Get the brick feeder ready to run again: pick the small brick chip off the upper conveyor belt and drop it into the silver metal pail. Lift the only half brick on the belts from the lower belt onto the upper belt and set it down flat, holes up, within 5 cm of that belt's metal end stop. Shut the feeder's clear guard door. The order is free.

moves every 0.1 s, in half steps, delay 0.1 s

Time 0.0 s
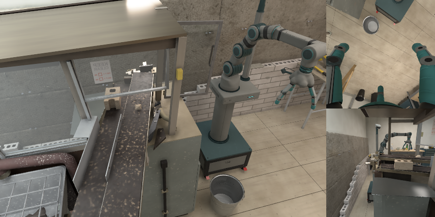C539 R678696518500600500597500525185t500394679i591553679m409553679e644637619

hold
R489498505498504501500
R473494509499512503500
R454490515497522503500
R437490520496528506500
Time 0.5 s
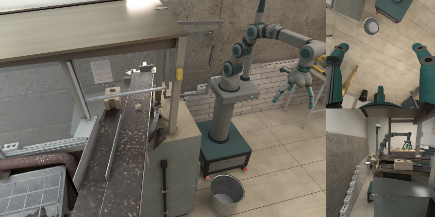C539 R674696520499600499598501519185t500394679i591553679m409553679e643636621

R428486524495532509500
R426488525495534509500
R423486524494534507500
R423486524494534507500
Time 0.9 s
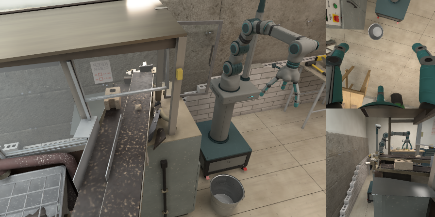C539 R659693525493600496600506494185t500394679i591553679m409553679e637632630

R424486526492534508500
R424486526492534508500
R423486524492534508500
R423488524492534508500
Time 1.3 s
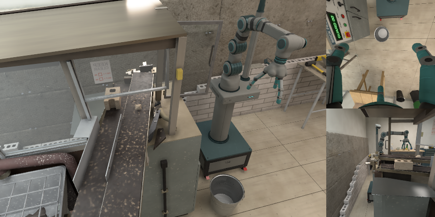C539 R641690530488599493594509468185t500394679i591553679m409553679e631629639

R424486526491534508500
R424486526490534507500
R424486526490534507500
R424488526490534507500
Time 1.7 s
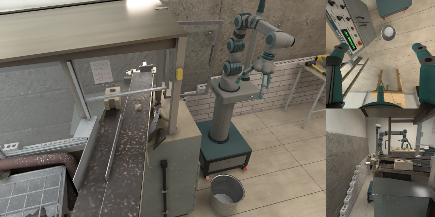C539 R624687536481598489582510444185t500394679i591553679m409553679e627628648

R426488525489534505500
R423486524489532505500
R423486524487532505500
R424486526487534505500
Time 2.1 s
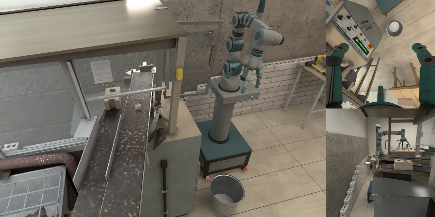C539 R607685541475596487565506424185t500394679i591553679m409553679e625628657

R424486526487534505500
R423486524487532505500
R424488526486532504500
R424488526485532504500
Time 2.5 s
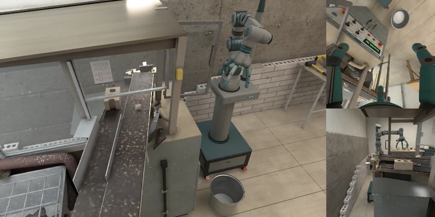C539 R590682547469594484544499410185t500394679i591553679m409553679e625629663

R424486526485532504500
R424486526484532503500
R424486526485532504500
R427490527485532506500
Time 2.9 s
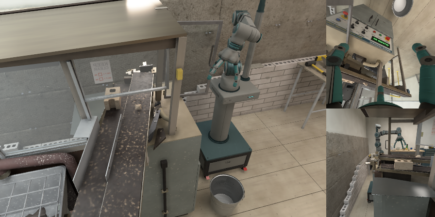C539 R573679552464591481521488403185t500394679i591553679m409553679e627630668

R427492529487532505500
R431494532488534507500
R432498535491534510500
R435500536494534511500
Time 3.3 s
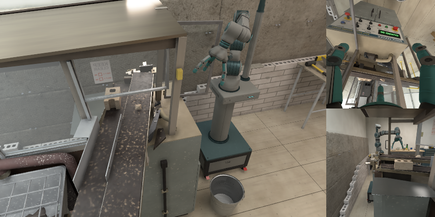C539 R557677559455588482497479402185t500394679i591553679m409553679e630630670

R440502537495532509500
R445500539495530509500
R457500538497524508500
R470500530499518507500
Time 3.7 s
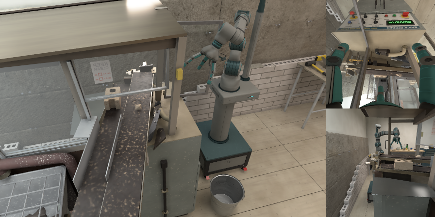C539 R544677568447584490476474407185t500394679i591553679m409553679e631630669

R480500524498514505500
R487500521499508503500
R492500517501504502500
R496500515501504502500
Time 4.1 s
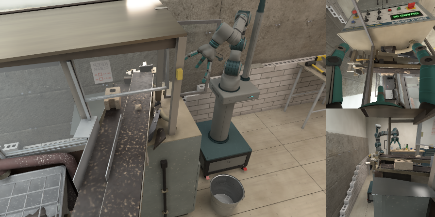C539 R540677573444583494469472409185t500395679i591553679m409553679e633630671

R496500517499504503500
R496500517499504503500t500498499
R496500515t500495498
R496502510t500492497
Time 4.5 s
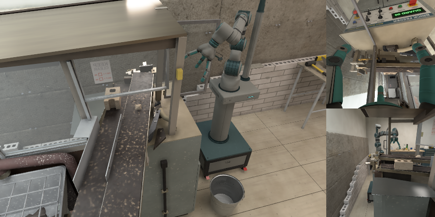C539 R540677576443582495465470411185t500401681i591553679m409553679e634631672

Rt500489497
Rt500488496
Rt500489496m502499500
Rt500493497m505497501
Rm518490506
Rm518490506
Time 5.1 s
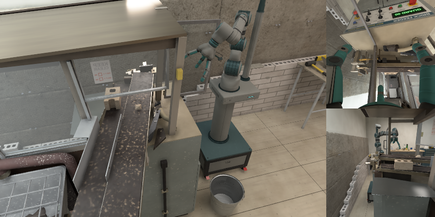C539 R540677576443582495464470412184t500402681i591553679m412551680e634631672

Rt500496498m518490505
Rt500500499m518489503
Rm518489502
Rm518489501
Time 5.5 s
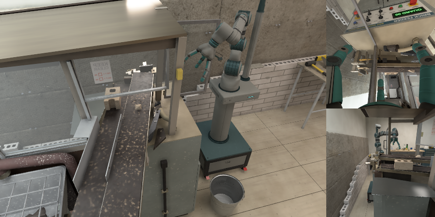C539 R539677576443582495464470411165t500404681i591553679m435537686e634631672

Rt500498499m518490500
Rm518490499
Rt500498498m518490497
Rm517491497
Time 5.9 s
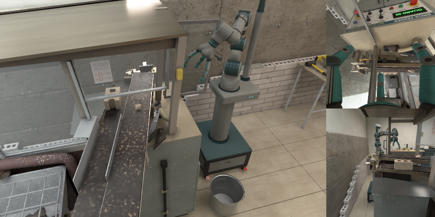C539 R539678577443582495465470411146t500406681i591553679m457525686e634631673

Rm515491497
Rt500498499m513493498
R493498494502500504500t500498498m512493497
R483494481499506509500t500498498m512493496
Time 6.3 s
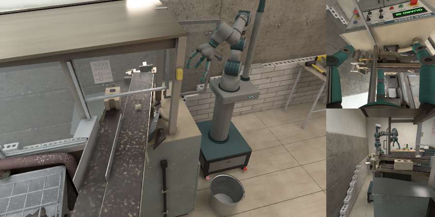C539 R539677577443582495465470411132t500407680i591553679m475515683e634631673

R472494466496512517500m511494497
R463492455493516525500m507496498
R450492450493518529500
R436494447494518531500
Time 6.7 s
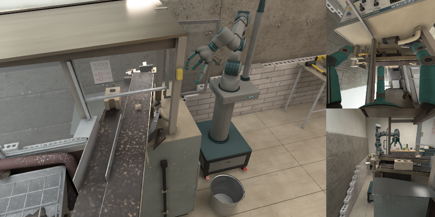C539 R532676569431573499461462416124t500405678i591553679m487508679e631630667

R422496451494516531500
R409498456494514533500
R402500459494512533500
R401502462496512532500
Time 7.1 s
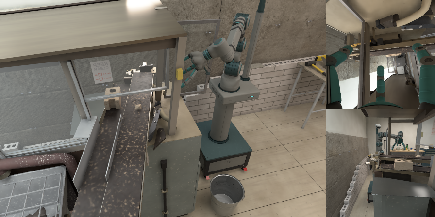C539 R513674559417556507460451423124t500405678i591553679m487508679e625629651

R399500463496510532500
R398504461497508529500
R400506460497508528500
R402508459497506523500
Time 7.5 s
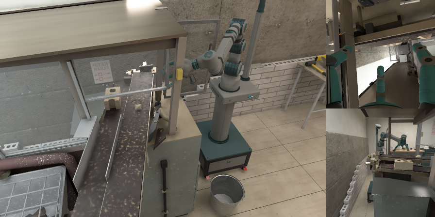C539 R491674551408538513465441427124t500405678i591553679m487508679e615633634

R406510458498504520500
R414510461499502518500
R427510466499500513500
R443506474498500510500
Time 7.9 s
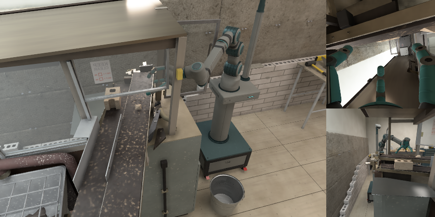C539 R471676542405526516470436429124t500405678i591553679m487508679e602641619

R466504486499498507500
R485500496
hold
hold
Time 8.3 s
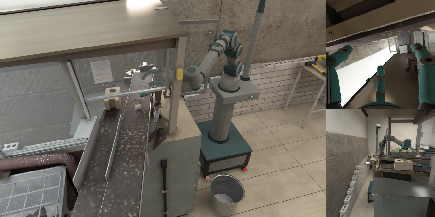C539 R465677539404523516473435429124t500405678i591553679m487508679e597645614

Rt500504501
Rt500530503
Rt500530503
Rt500516505
Rt500510505
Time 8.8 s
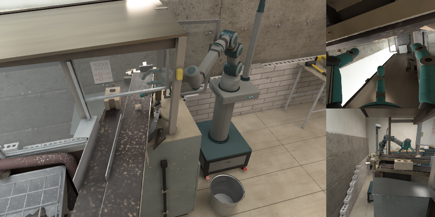C539 R465677539404523515473435429108t500429681i591553679m487508679e597645614

Rt500512504
Rt500519502
Rt500521500
Rt500521499
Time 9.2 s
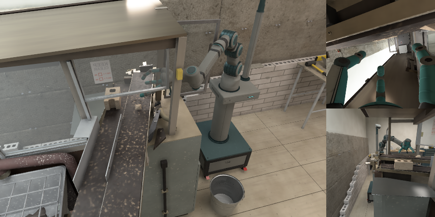C539 R465677539404523515473435429098t500444686i591553679m487508679e597645614

Rt500521497
Rt500521496
Rt500520495
Rt500517496
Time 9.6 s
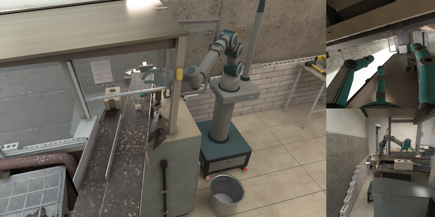C539 R465677539404523515473435429080t500471683i591553679m487508679e597645614

R501500497
R497504484501500506500
R494506466500500511500
R494512455502498514500
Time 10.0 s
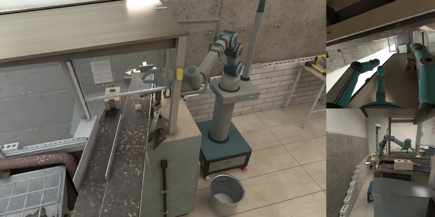C539 R465677538403521515475434429069t500487680i591553679m487508679e597645613

R491508449500496515500
R485510450499492509500
R480506454499488503500
R479506455501484497500
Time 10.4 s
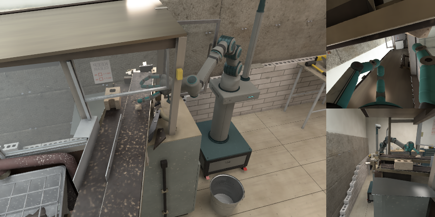C539 R463679527402513513482433428069t500488679i591553679m487508679e593652606

R478510459504482494500
R483520470508484492500
R490526487511490491500
R503518507508500492500
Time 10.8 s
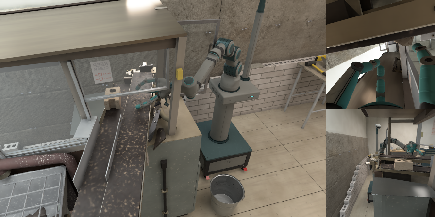C539 R458682518401516502488435425069t500488679i591553679m487508679e590654604

R514502527503508497500
R519498535501512497500
R519498540503514497500
R519498540503512497500
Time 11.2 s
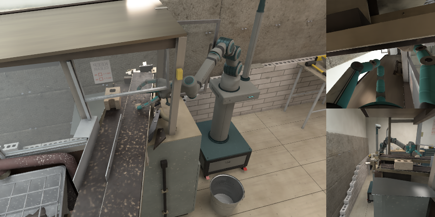C539 R460684523402519507482439423069t500488679i592553679m487508679e591653605

R517498540501512497500
R515496541500510496500
R514496542501508493500
R514494544503508492500
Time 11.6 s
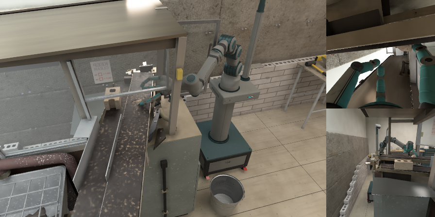C539 R464684532404522515475440424069t500488679i592553679m487508679e594649609

R514498542503506492500
R512498538502506495500
R510494533502506495500
R504480515501502493500
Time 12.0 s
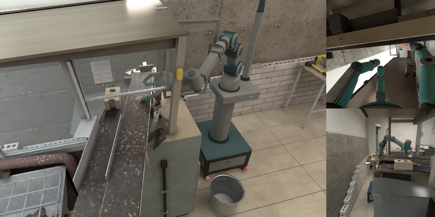C539 R467683541405526519469443424069t500488679i592553679m487508679e597645614

R501464502502498490500
R499458494502496488500
R501462493502498490500
R500478496502498495500
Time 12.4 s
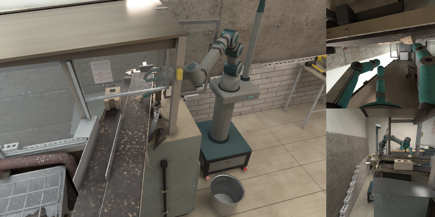C539 R468677542407532519466446423069t500488679i592553679m487508679e599643615

hold
hold
hold
Rt500493499i497498500m492504500
Ri482490506
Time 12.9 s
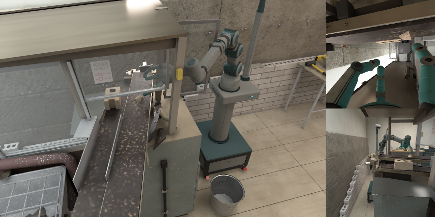C539 R468674542408534518465448422069t500488679i592553679m487508679e599643615

Rt500494500i482490506m492504500
Ri482490505m495503500
Ri482489503m497502500
Ri482489502
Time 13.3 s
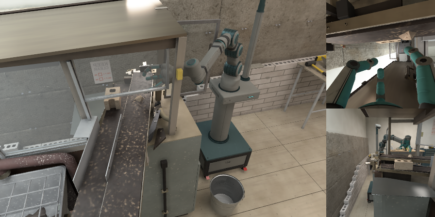C539 R468674542408534518465448422065t500481679i572542685m478512679e599643615

Ri482489501
Ri482490500
Ri482490499
Ri482490498
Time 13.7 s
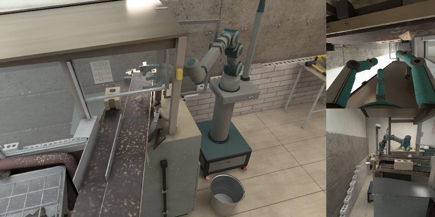C539 R468674542408534518465447422049t500480679i550529686m477513679e599643615

Ri482490497
Ri483490496
R499500498i485491496
R488508488501502497500i486492496
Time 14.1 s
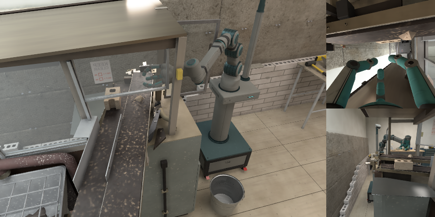C539 R468674542408534518465447422033t500480679i529517683m477513679e599643615

R475516476503504497500
R468522470505502496500
R467520468505502496500
R469522468504498494500i499499499
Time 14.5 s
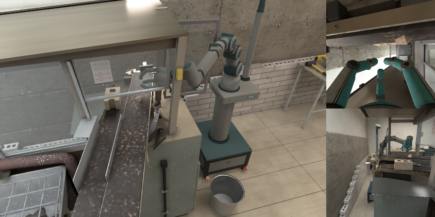C539 R462678537409536521462450422025t500480679i518510680m477513679e594648609

R469524468501494493500
R469522468501490491500
R471524467500484489500
R474522465500480489500
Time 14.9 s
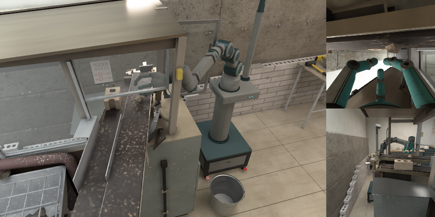C539 R456684529411542517463454419024t500480679i517510679m477513679e588656602

R478520464500478489500
R486526471500482489500
R491530484499488492500
R504526498499494494500
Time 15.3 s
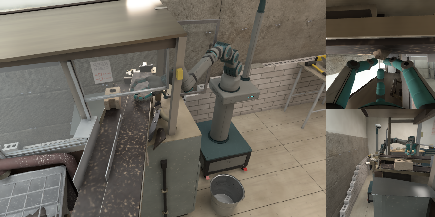C539 R453688522413549504471456415024t500480679i517509679m477513679e585658600

R519514509499498494500
R529498516499498494500
R499500503500500500500
R499500503t500498500
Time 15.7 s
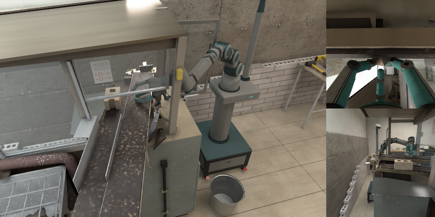C539 R454691521414550503472457414023t500481679i517509679m477513679e586658600

hold
Rt500498500
hold
R504500498t500499501
R508500494
R511500491t500501501
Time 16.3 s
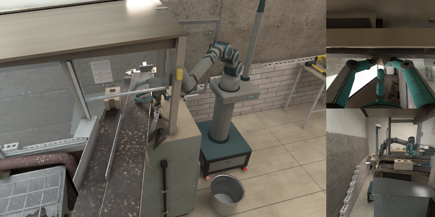C539 R454691521413550503472457414025t500479679i517509679m477513679e586658600

R513502490t500502500
Rt500503500
Rt500503499
hold
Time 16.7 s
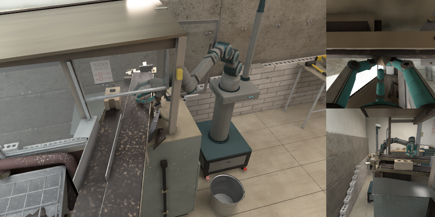C539 R456691519413550503472457414023t500482679i517510679m477513679e587658600

Rt500500498
R503500501t500498498
R512498503499500498500t500496498
R521498508t500495500
R524498509498498496500t500496502i500499501
